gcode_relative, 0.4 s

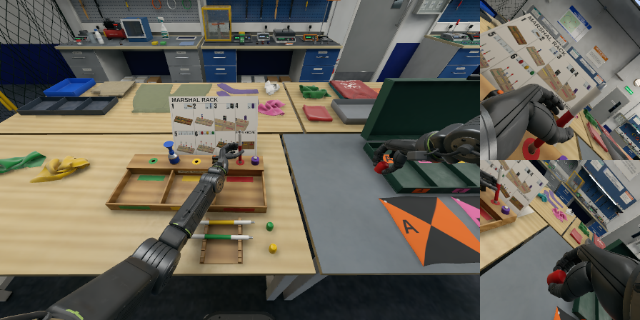R 467 -399 277, 0 0 -100, 100 4 0, 18, tips 13 24 104, 20 54 105, 5 54 105, -9 36 47, -19 35 43. L 699 4 142, 54 -84 -1, -84 -54 -1, 34, tips 13 -16 105, 17 -62 105, 3 -62 105, -10 -63 102, -24 -64 92. Base. Head 0 45. Camera 135 -2 639, 71 0 -71, 0 -100 0

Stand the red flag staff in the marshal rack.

T1 G91 G1 X0.0 Y0.0 Z0.0 A0.0 B0.0 C0.0 S2.6
T1 M100 (thumb) -1.1 -0.1 -0.1
T1 M100 (middle) 0.2 -1.0 -0.4
T2 G91 G1 X-3.9 Y6.0 Z0.2 A0.0 B0.0 C0.0 S33.7
